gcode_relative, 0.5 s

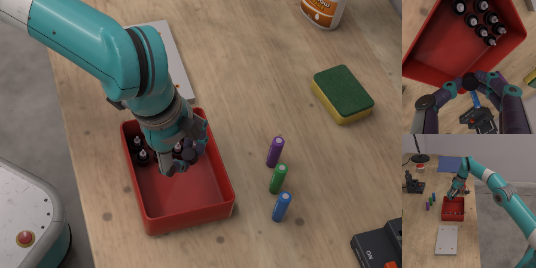R 55 -580 95, 24 -24 -94, 97 1 24, 14, tips 0 -14 122, 10 14 123, -10 14 123. Camera -379 -769 832, 53 21 -82, 47 -88 8

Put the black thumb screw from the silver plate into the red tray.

G91 G1 X-0.3 Y-0.2 Z-15.3 A-0.1 B0.1 C-0.3 S0.2
